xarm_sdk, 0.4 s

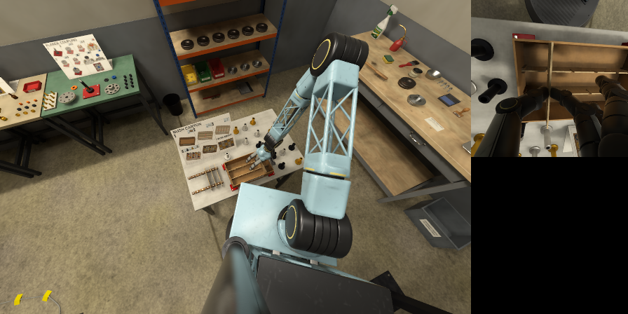R 485 138 104, -6 10 -99, -56 82 11, 0, tips 0 -12 175, 30 94 176, 0 8 177, -30 94 176. Base. Head 13 65. Camera 0 217 1138, 42 9 -90, 22 -98 0
arm.set_servo_cartesian([484.9, 137.9, 104.1, 173.6, 0.6, -145.4])
arm.set_gripper_position(0)
arm.move_thumb(0.0, -11.5, 174.9)
arm.move_index(30.3, 93.9, 176.0)
arm.move_middle(0.0, 7.5, 177.4)
arm.move_ring(-30.3, 93.9, 175.9)
base.move(0.0, 0.0, 0.0)
head.move(12.7, 64.8)

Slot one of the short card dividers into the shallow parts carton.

arm.set_servo_cartesian([486.6, 137.3, 87.5, 173.5, 0.6, -145.4])
arm.move_thumb(0.0, 13.4, 161.8)
arm.move_index(30.3, 94.0, 175.9)
arm.move_middle(0.0, -32.0, 150.9)
arm.move_ring(-30.3, 94.0, 175.8)
base.move(0.2, 0.0, 0.0)
